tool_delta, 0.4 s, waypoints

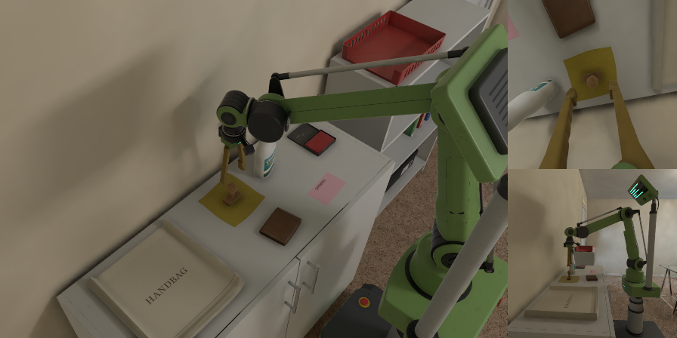R -23 1122 1003, 0 100 0, -66 0 -75, 64. Camera 1258, 3 74 67, 100 -4 0

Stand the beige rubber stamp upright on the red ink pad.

R497500540
